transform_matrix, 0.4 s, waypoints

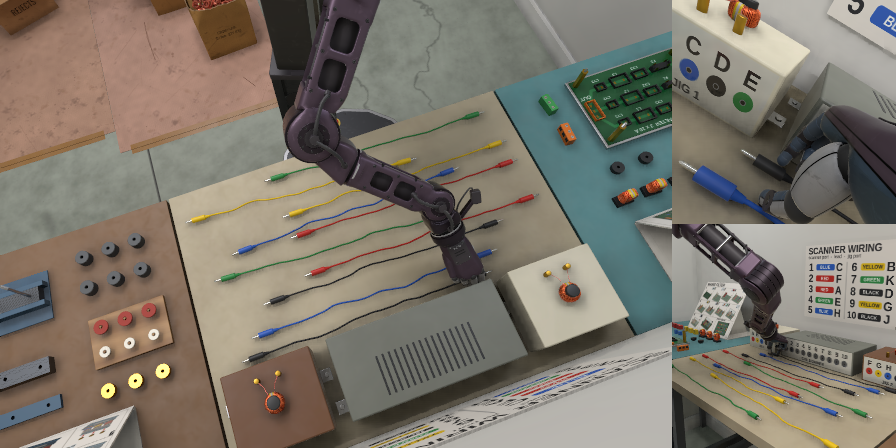R 284 -525 15, 30 -3 -96, 40 -90 15, 15, tips 13 20 104, 13 59 105, 5 37 63, -8 34 55, -18 33 50. Base. Camera 64 -792 965, -7 35 -93, 100 6 -5
matrix: 0.868 0.399 0.295 0.284 0.425 -0.904 -0.030 -0.525 0.255 0.151 -0.955 0.015; gripper: 0.015; thumb: 0.013 0.020 0.104; index: 0.013 0.059 0.105; middle: 0.005 0.037 0.063; ring: -0.008 0.034 0.055; little: -0.018 0.033 0.050
base: 0.000 0.000 0.000

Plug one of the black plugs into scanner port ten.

matrix: 0.865 0.394 0.310 0.283 0.432 -0.900 -0.059 -0.526 0.256 0.185 -0.949 0.017; gripper: 0.016; thumb: 0.013 0.018 0.105; index: 0.013 0.060 0.105; middle: 0.004 0.037 0.062; little: -0.018 0.032 0.050
